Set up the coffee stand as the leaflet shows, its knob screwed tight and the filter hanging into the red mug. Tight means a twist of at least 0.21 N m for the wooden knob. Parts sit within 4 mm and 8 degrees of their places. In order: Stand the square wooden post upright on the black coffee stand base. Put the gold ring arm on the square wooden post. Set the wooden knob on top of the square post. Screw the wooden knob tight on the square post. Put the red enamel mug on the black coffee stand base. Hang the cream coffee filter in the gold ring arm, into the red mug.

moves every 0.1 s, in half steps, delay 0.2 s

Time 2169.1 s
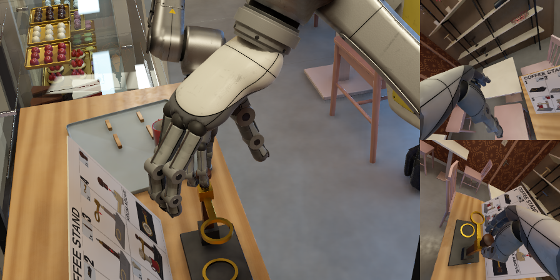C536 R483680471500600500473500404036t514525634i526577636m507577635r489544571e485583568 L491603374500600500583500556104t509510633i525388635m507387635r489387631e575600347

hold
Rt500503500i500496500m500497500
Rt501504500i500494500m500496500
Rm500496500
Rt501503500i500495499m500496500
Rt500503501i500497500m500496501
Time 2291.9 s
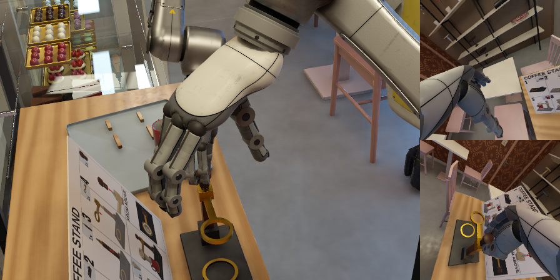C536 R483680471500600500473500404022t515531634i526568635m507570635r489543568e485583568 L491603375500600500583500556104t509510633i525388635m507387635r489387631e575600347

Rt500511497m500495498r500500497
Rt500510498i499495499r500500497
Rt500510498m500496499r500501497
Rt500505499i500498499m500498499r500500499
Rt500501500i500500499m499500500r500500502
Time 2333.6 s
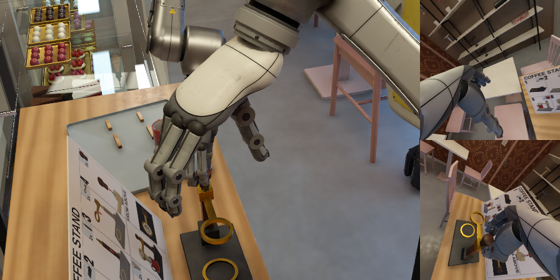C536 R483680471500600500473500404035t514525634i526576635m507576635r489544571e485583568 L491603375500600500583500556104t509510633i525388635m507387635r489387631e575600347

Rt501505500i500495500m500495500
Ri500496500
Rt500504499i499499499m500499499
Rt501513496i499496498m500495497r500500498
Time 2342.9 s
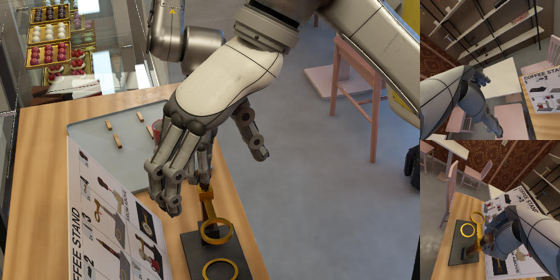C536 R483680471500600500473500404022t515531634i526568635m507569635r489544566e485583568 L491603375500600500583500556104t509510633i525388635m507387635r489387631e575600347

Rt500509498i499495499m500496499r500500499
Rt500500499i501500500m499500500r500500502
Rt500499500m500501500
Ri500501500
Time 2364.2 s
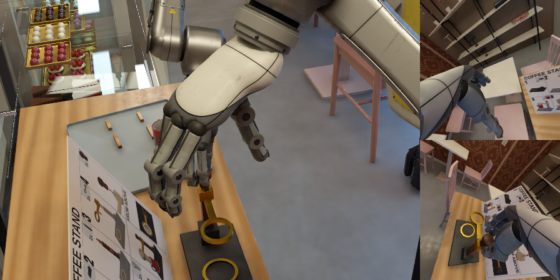C536 R483680471500600500473500404030t515527634i526573636m507574635r489544571e485583568 L491603374500600500583500556104t509510633i525388635m507387635r489387631e575600347

Rt499500500i500498500m501500500
Rt501508498i499495499m500497499r500500499
Rt501517495i498491497m500494497r500500497
Rt502522493i498489496m499491496
Rt502520494r500500497
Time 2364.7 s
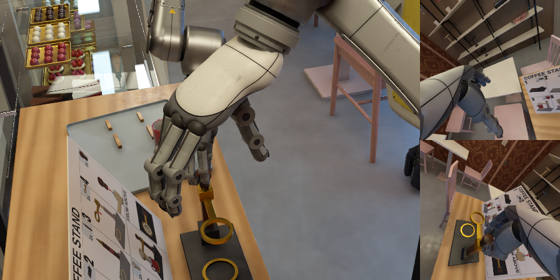C536 R483680471500600500473500404024t515530634i526569636m507571635r489544571e485583568 L491603374500600500583500556104t509510633i525388635m507387635r489387631e575600347

Rt502521494i498488497m500491498r500500497
Rt501521493i498488496m500491497r500500497
Rt501521493r500500497
Rt501519494i499489496m500493497r500501497
Rt500510498i499495499m500496499r500500499
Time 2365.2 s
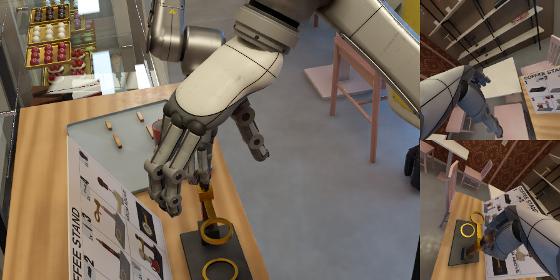C536 R483680471500600500473500404021t515531634i526568635m507569635r489544566e485583568 L491603375500600500583500556104t509510633i525388635m507387635r489387631e575600347

Rt500501500i500500501m500500501r500500502
Rt500499500i499501500m500501500
Ri500501500
Rt500500499m500501499
Rt500500499i500501500m500501500
Rt499496500i500505500m500505500
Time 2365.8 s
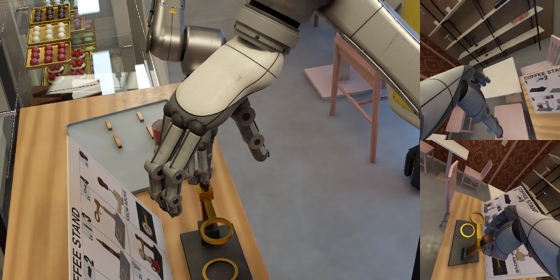C536 R483680471500600500473500404026t515529634i526570636m507571635r489544566e485583568 L491603374500600500583500556104t509510633i525388635m507387635r489387631e575600347

Rt499494500i500507499m500506500r500499502
Rt499495501i500505500m500504501r500499504
Rt500499501
Rt500501500r500500503
hold
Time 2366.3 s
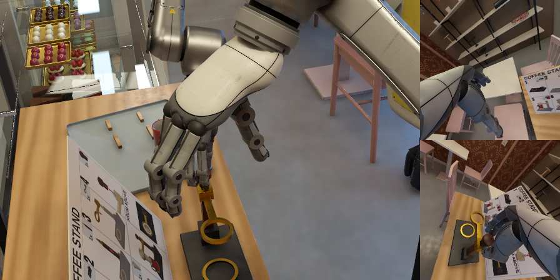C536 R483680471500600500473500404037t514523634i526577635m507577635r489543569e485583568 L491603374500600500583500556104t509510633i525388635m507387635r489387631e575600347

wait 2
Rt500503501i500495500m500496500
Rt501504501i500494500m500494500
Rt501504500i500493499
Ri500498500m500498500
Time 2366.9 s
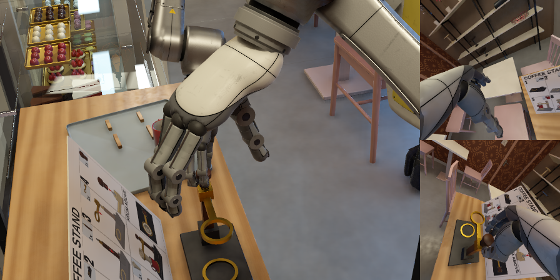C536 R483680471500600500473500404032t515526634i526574636m507574636r489543571e485583568 L491603374500600500583500556104t509510633i525388635m507387635r489387631e575600347

Rt501508498i499496499m500496498r500500499
Rt501517496i499492498m500492497r500500497
Rt502524492i498488496m500489495
Rt502523493r500500497
Rt502521493m499490496r500500497
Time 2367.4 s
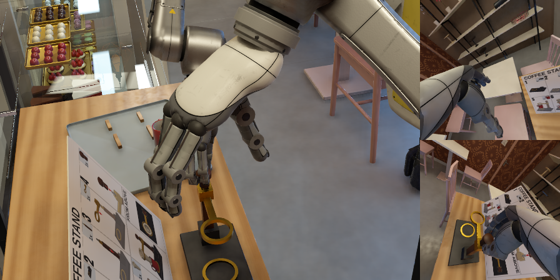C536 R483680471500600500473500404022t515531634i526569635m507570635r489543569e485583568 L491603375500600500583500556104t509510633i525388635m507387635r489387631e575600347

Rt501519494i499490497m499491497r500500497
Rt501518494r500500497
Rt501517495i499491497m500492497r500501497
Rt501516496i498492498r500501497
Rt500508498i499496499m500496499r500500499
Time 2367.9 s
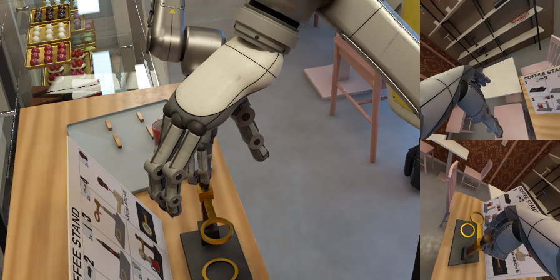C536 R483680471500600500473500404022t515531634i526568635m506569635r489543565e485583568 L491603375500600500583500556104t509510633i525388635m507387635r489387631e575600347

Rt500501500i501500500m499500500r500499502
Rt500500499i500501500m500501500
Rt500500499i500501500
Rt500500499m500501500
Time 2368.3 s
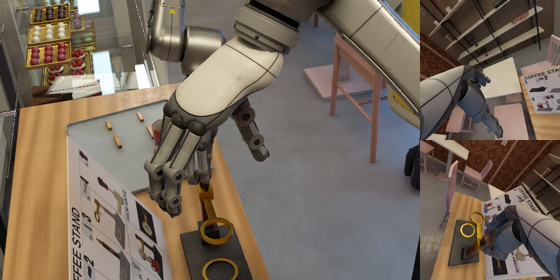C536 R483680471500600500473500404024t515530634i527569635m506570635r489543564e485583568 L491603374500600500583500556104t509510633i525388635m507387635r489387631e575600347

Rt500499500i500501500m500501500
Rt499496501i500505500m500505500
Rt499495501i500506500m500505500r500500503
Rr500500505
Rt500499500
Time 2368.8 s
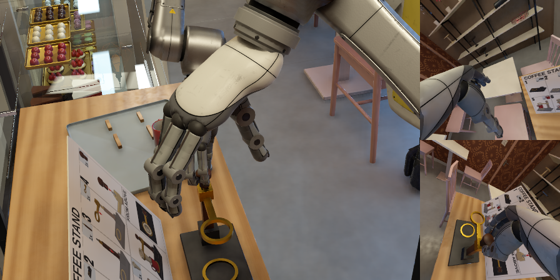C536 R483680471500600500473500404033t515526634i526574635m506575635r489543566e485583568 L491603374500600500583500556104t509510633i525388635m507387635r489387631e575600347

Rm501501500r500500503
hold
Ri499500500
hold
hold
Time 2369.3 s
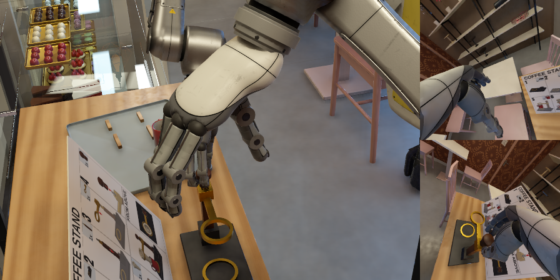C536 R483680471500600500473500404036t514525634i525576635m507577635r489543571e485583568 L491603374500600500583500556104t509510633i525388635m507387635r489387631e575600347

hold
Rt501504500i500497500m500496500
Rt501505500i500495500m500495500
Rt501505500m500495500
Rt501504500i500495500m500495500
Rt500502500i500499500m500499500
Rt501510497i500496499m499496498r500501499
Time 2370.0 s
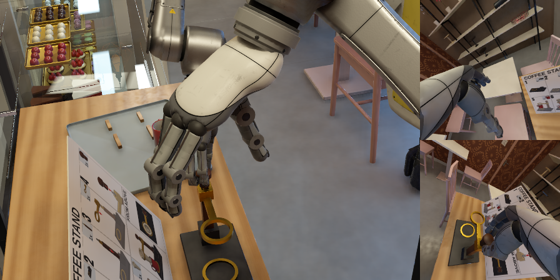C536 R483680471500600500473500404027t515529634i525572635m507572635r489543571e485583568 L491603375500600500583500556104t509510633i525388635m507387635r489387631e575600347

Rt502519494i499493497m499492496r500500497
Rt502521493i499491497m499491496
Rt501518495m500491497r500500497
Rt501515496i499493498m500493498r500500497
Rt501515496r500500497
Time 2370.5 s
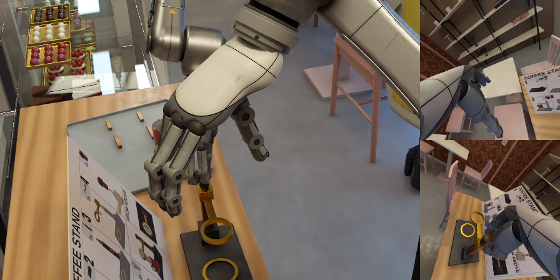C536 R483680471500600500473500404022t516532634i526570635m506570634r489543568e485583568 L491603375500600500583500556104t509510633i525388635m507387635r489387631e575600347

Rt501515496r500500497
Rt501515496r500501497
Rt500507498i499497499m500497499r500500499
Rt500501500i501500500m500499500r500500502
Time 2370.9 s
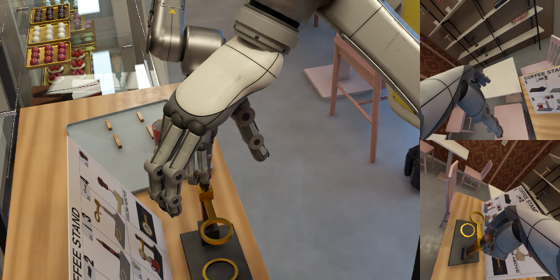C536 R483680471500600500473500404022t515532634i526570635m506570635r489544563e485583568 L491603375500600500583500556104t509510633i525388635m507387635r489387631e575600347

Rt500499500i500501500m500501500
hold
Rt500500499i500501500m500501500
Rt500500499i500502500m500502500
Rt499497500i500504500m500505500
Rt499496500i500503500m500504500
Rt500497500
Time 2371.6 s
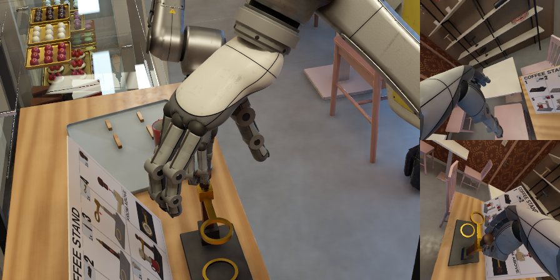C536 R483680471500600500473500404027t515529633i526572635m506572635r489544566e485583568 L491603374500600500583500556104t509510633i525388635m507387635r489387631e575600347

Rt500498500i500501500m500501500r500500502
Ri500502500r500500504
Rr500500504
Rr500500503
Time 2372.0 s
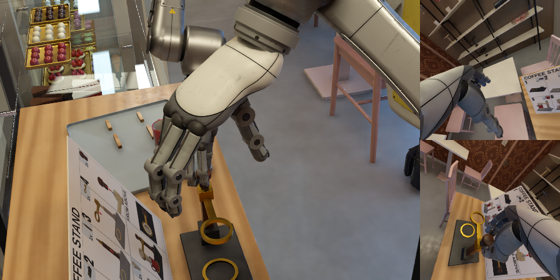C536 R483680471500600500473500404034t514525634i526575635m507576635r489544567e485583568 L491603374500600500583500556104t509510633i525388635m507387635r489387631e575600347

Rr500500502
Rt500502500i500498500m500497500
Rt501504500i500497500m500496500
Rm500496500
Ri500497500m500496500
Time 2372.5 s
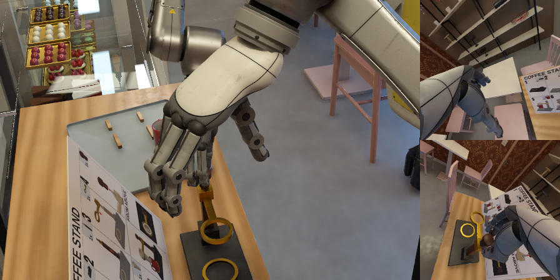C536 R483680471500600500473500404033t515526634i526575635m507575635r489543571e485583568 L491603374500600500583500556104t509510633i525388635m507387635r489387631e575600347

Rt500502501i500497501m500496501
Rt500502501i500497501
Rt500499500i500499500m500499500
Rt500506498i499498499m500497498r500500499
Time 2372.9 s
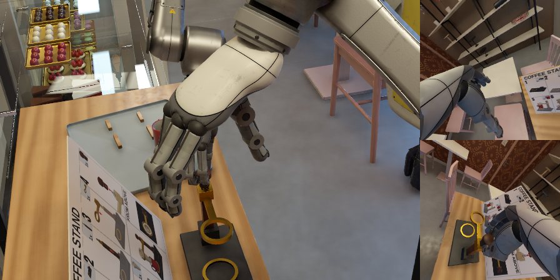C536 R483680471500600500473500404026t515529634i526572635m506570636r489544571e485583568 L491603375500600500583500556104t509510633i525388635m507387635r489387631e575600347

Rt501509498i499498499m500496498r500500497
Rt501509498m500496498
Rt501511497i500496499m500494498r500500497
Rt501513496i500495498m500493497r500500497
Rt501514496i499494498m500492497r500500497
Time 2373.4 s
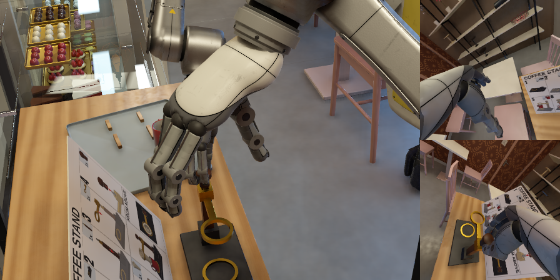C536 R483680471500600500473500404024t515530634i525570635m507570635r489544569e485583568 L491603375500600500583500556104t509510633i525388635m507387635r489387631e575600347

Rt501515496i499493498m500491496r500500497
Rt501515496m500491497r500501497
Rt500508498i500497499m500495498r500500499
Rt500500499i500501500m499500500r500500502
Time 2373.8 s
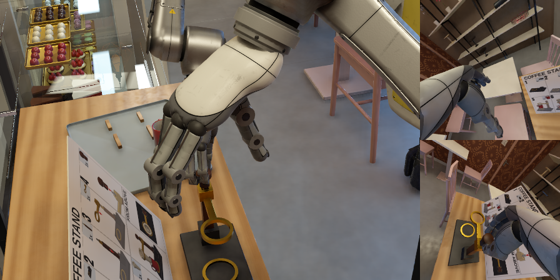C536 R483680471500600500473500404022t515531634i526569634m507569635r489544564e485583568 L491603375500600500583500556104t509510633i525388635m507387635r489387631e575600347

Rt500499500m500501500
Ri500501500m500501500
Rt500499500i500501500m500501500
Ri500502500m500502500
Rt500497500i500503500m500504500
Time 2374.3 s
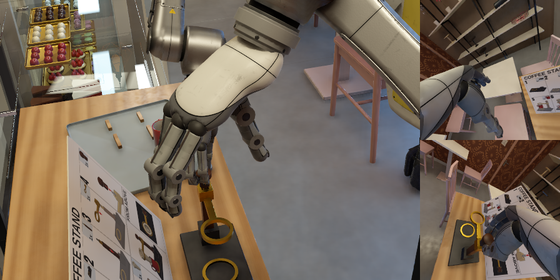C536 R483680471500600500473500404027t515528634i526571635m507571635r489544566e485583568 L491603374500600500583500556104t509510633i525388635m507387635r489387631e575600347

Ri500502500m500503500
Ri500502500m500503500r500500501
Ri500502500m500502500r500500503
Ri500502501m500502500r500500504
Rt500499501i500502501
Rr500500502
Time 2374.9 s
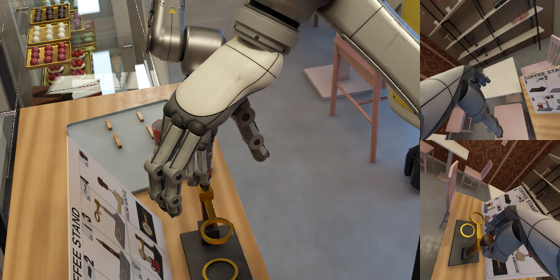C536 R483680471500600500473500404033t515526634i526574635m507575635r489544567e485583568 L491603374500600500583500556104t509510633i525388635m507387635r489387631e575600347

hold
Rt501503500i500496500m500496500r500500501
Rt501506500i500494500m500495500
Rt501506500m500495500
Rt500502500i500498500m500498500
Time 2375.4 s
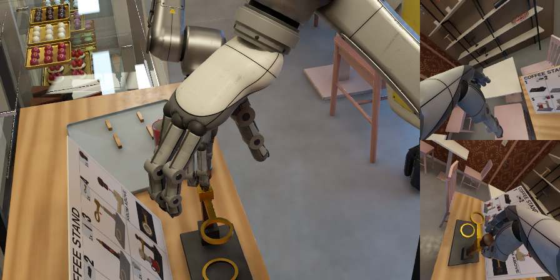C536 R483680471500600500473500404032t515526634i526574636m507575635r489544571e485583568 L491603374500600500583500556104t509510633i525388635m507387635r489387631e575600347

Rt500506498i499497499m500498499
Rt501514496i499494498m500494498r500500497
Rt502522493i499490497m500490496
Rt502522493i499490497r500500497
Rt502521493r500500497
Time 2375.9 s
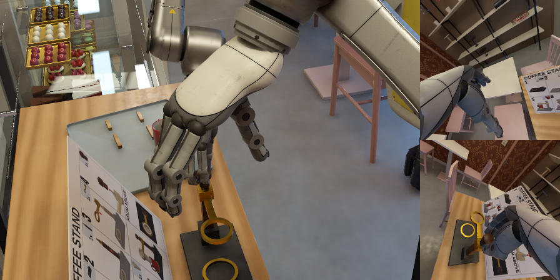C536 R483680471500600500473500404023t515531634i525570635m507570635r489544569e485583568 L491603375500600500583500556104t509510633i525388635m507387635r489387631e575600347

Rt502521493i498489497m499490496r500500497
Rt501520494r500500497
Rt501520494i498490497m499491497r500501497
Rt501519494m500492497r500501497
Rt501510498i499495499m500496499r500500499
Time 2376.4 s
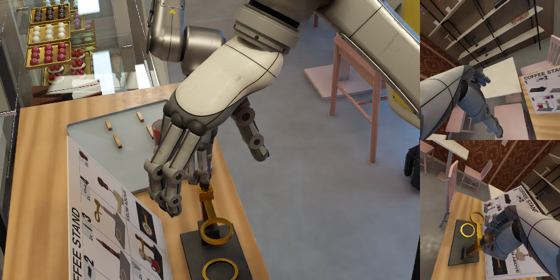C536 R483680471500600500473500404022t515532634i526569635m506569635r489544565e485583568 L491603375500600500583500556104t509510633i525388635m507387635r489387631e575600347

Rt500501500i501500500m501500500r500499502
Rt500499500i500501500m500501500
hold
Ri500501500m500501500
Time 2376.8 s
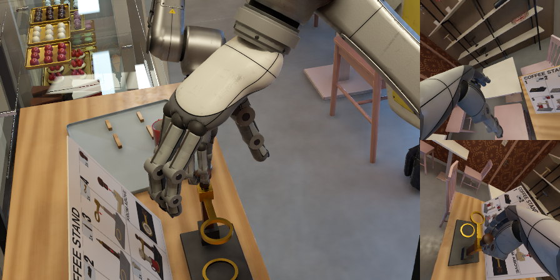C536 R483680471500600500473500404025t515529634i526570635m507571635r489544565e485583568 L491603374500600500583500556104t509510633i525388635m507387635r489387631e575600347

Rt500500499i500501500m500501500
Rt499496500i500505500m500505500
Rt499495500i500505500m500505500r500500503
Rr500500504
Rt500498500i500502500r500500505
hold
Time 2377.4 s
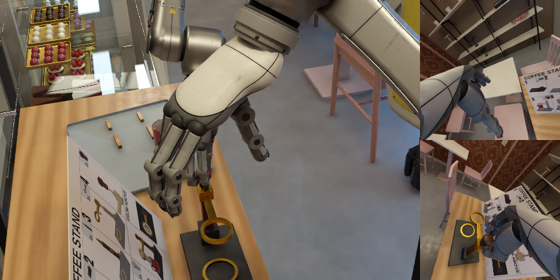C536 R483680471500600500473500404035t514525634i526575635m506576635r489544568e485583568 L491603374500600500583500556104t509510633i525388635m507387635r489387631e575600347

hold
Rr500500501
hold
Rt501503500i500497500m500497500
Rt501504500i500495500m500495500
Rt501504500
Rt501503500i500495500m500495500
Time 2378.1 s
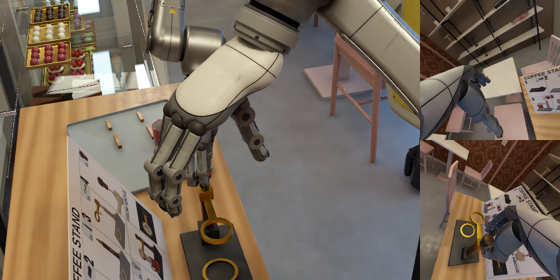C536 R483680471500600500473500404033t515526634i526575635m506575635r489544571e485583568 L491603374500600500583500556104t509510633i525388635m507387635r489387631e575600347

Rt500503500
Rt500503500
hold
Rt501512497i499494498m500494498r500500498
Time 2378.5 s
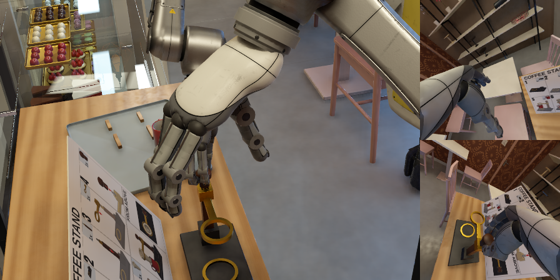C536 R483680471500600500473500404025t515529634i526570635m506570635r489544571e485583568 L491603374500600500583500556104t509510633i525388635m507387635r489387631e575600347

Rt502521494i498490497m500490496r500500497
Rt502520494r500500497
Rt502520494i498490497m500490496r500500497
Rt501510498i499495499m500495499r500500499
Rt500499500i501500500m499500500r500500502
Ri500501500m500501500r500500502
Rt500499500
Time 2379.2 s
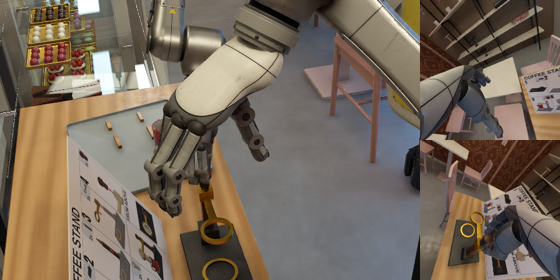C536 R483680471500600500473500404024t515530634i526569635m506570636r489544569e485583568 L491603375500600500583500556104t509510633i525388635m507387635r489387631e575600347

Ri500501500m500501500
Rt500499500i500502500m500502500
Rt499496500i500505500m500505500
Rt499495500i500504500
Rt500497500i500504500m500504500r500500501
hold
Rr500500502
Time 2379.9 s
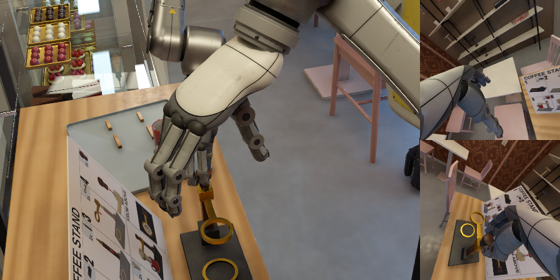C536 R483680471500600500473500404034t514525634i526574635m507575635r489544569e485583568 L491603374500600500583500556104t509510633i525388635m507387635r489387631e575600347

Ri500501500
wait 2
Rt501504500i500497500m500496500
Rt501505500i500495500m500495500
Rm500495500
Rt501504500i500495500m500495500
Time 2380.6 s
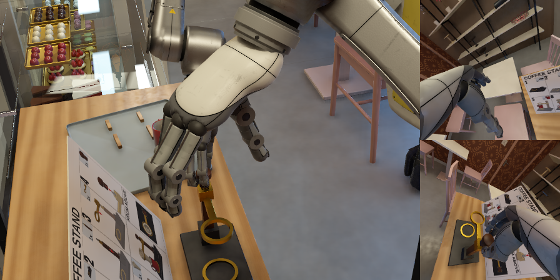C536 R483680471500600500473500404030t515528634i526574635m507573635r489544571e485583568 L491603374500600500583500556104t509510633i525388635m507387635r489387631e575600347

hold
Rt500505499m500498499
Rt501513496i499495498m500495497r500500497
Rt502519494i499492497m500492496
Rt501517495r500500497
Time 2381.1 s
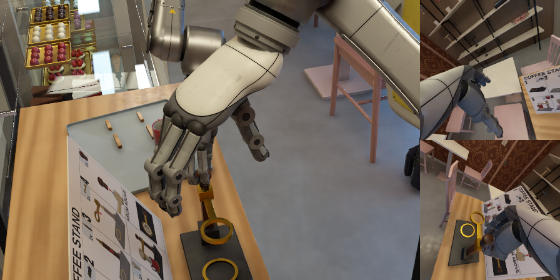C536 R483680471500600500473500404023t515530634i526570635m507570635r489544571e485583568 L491603375500600500583500556104t509510633i525388635m507387635r489387631e575600347

Rt501515496m500492497r500500497
Rt501515496r500500497
Rt501515496r500500497
Rt501515496r500501497
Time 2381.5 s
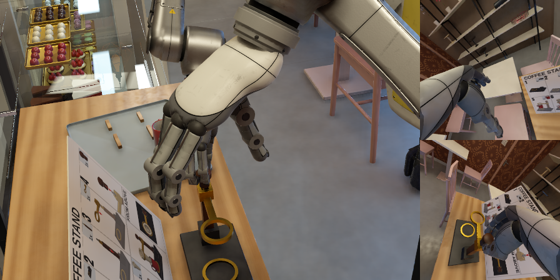C536 R483680471500600500473500404022t515531634i526569635m507570635r489544567e485583568 L491603375500600500583500556104t509510633i525388635m507387635r489387631e575600347

Rt500508498i499497499m500496499r500500499
Rt500501500i500500501m500500501r500500502
Rt500499500i500501500m500501500
hold
Rt500500499i500501499m500501499
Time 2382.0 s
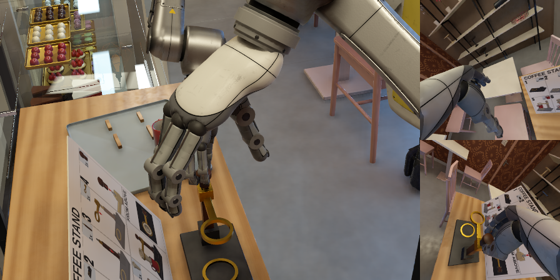C536 R483680471500600500473500404025t515529634i526570635m507571635r489544566e485583568 L491603375500600500583500556104t509510633i525388635m507387635r489387631e575600347

Rt500499500i500502500m500501500
Rt499497500i500504500m500505500
Rt499496500m500504500
Rt500498500
Rt500499500i500502500m500501500r500499502
Rm500501500r500499504
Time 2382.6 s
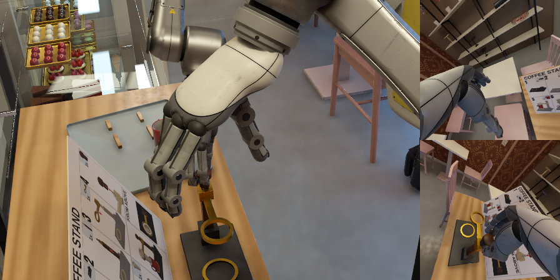C536 R483680471500600500473500404032t515527634i526574635m507575635r489544566e485583568 L491603374500600500583500556104t509510633i525388635m507387635r489387631e575600347

Rt500499500
Ri500501500r500500503
hold
Rt500503501i499498501m500497501
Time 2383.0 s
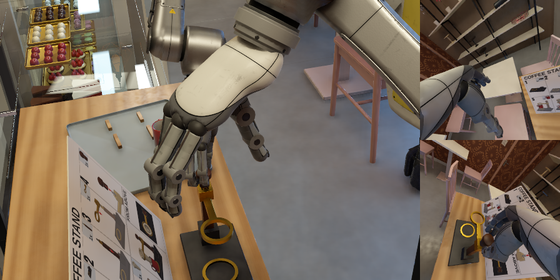C536 R483680471500600500473500404035t514525634i526576635m507576635r489543571e485583568 L491603374500600500583500556104t509510633i525388635m507387635r489387631e575600347

Rt501504501i499497501m500496501
Rt501504500i500496500m500495500
Rt501506500i500494500m500495500
Rt501506498i500497499m500497498
Rt501514496i499494498m500494497r500501497
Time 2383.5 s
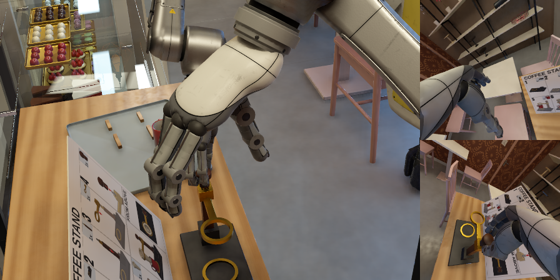C536 R483680471500600500473500404029t515528635i525573636m507573636r489543571e485583568 L491603374500600500583500556104t509510633i525388635m507387635r489387631e575600347

Rt502522493i499491497m499490496r500500497
Rt502522493i499490497m499490496r500500497
Rt502522493m499490496r500500497
Rt502522493i498490497m500490496r500500497
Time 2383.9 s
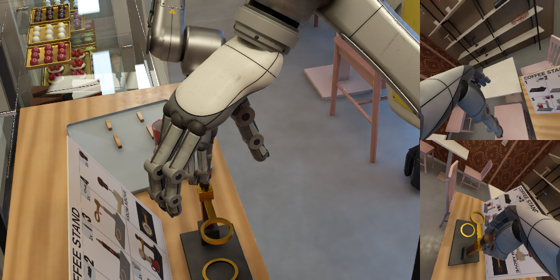C536 R483680471500600500473500404022t516532634i526569635m506570635r489543568e485583568 L491603375500600500583500556104t509510633i525388635m507387635r489387631e575600347

Rt502522493r500500497
Rt501522493r500501497
Rt501521493r500501497
Rt501511497i499495499m500495498r500500499
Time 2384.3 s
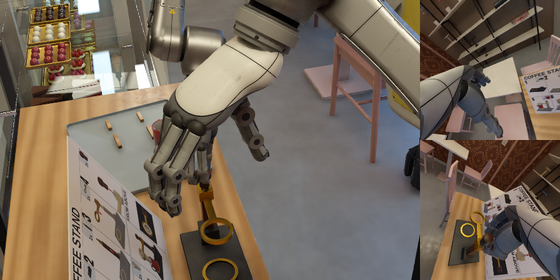C536 R483680471500600500473500404022t516532634i525569635m507570634r489543565e485583568 L491603375500600500583500556104t509510633i525388635m507387635r489387631e575600347

Rt500501500i501500500m500499500r500499502
Rt500499500i500501500m500501500
hold
Rt500500499i499501500m500501500
Ri500502500m500501500
Rt500497500i500504500m500505500
Ri500503500m500504500
Rt499497500
